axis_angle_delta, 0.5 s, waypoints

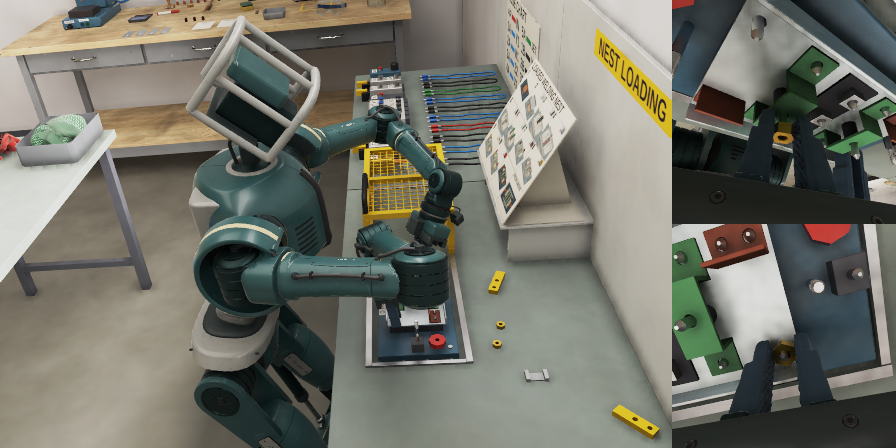R 288 -14 53, 14 1 -99, 2 -100 0, 19. L 326 136 80, -37 -33 -87, 48 -87 13, 16. Base. Camera 381 -1114 986, -15 84 -52, 99 11 -11

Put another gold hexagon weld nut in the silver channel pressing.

right position: 0.0 -0.1 0.0; gripper: 3.4
left position: -0.1 0.0 -0.2; gripper: 2.7
base: 0.0 0.0 0.0
